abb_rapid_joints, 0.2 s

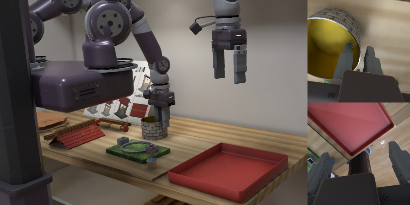R joints 36 14 13 122 0 31 -6, 312 -372 294, 0 0 -100, -49 -87 0, 94. L joints -23 60 21 73 -1 26 21, 476 13 68, 1 1 -100, -6 -100 -1, 22. Torso joints 830. Base. Camera -570 -891 460, 72 65 -22, 66 -75 -7
T_ROB_R: MoveAbsJ [35.9,13.8,13.1,122.3,-0.4,30.8,-6.2], vmax, fine, tool0;
T_ROB_R: g_MoveTo 94.0;
T_ROB_L: MoveAbsJ [-23.0,60.2,21.4,72.5,-1.0,25.6,20.6], vmax, fine, tool0;
T_ROB_L: g_MoveTo 21.7;
Set_torso [830.0];
Set_base [0.0,0.0,0.0];

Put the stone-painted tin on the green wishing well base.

T_ROB_L: MoveAbsJ [-23.1,60.3,21.4,72.4,-1.0,25.8,20.7], vmax, fine, tool0;
T_ROB_L: g_MoveTo 0.5;
Set_base [-0.1,0.0,0.0];
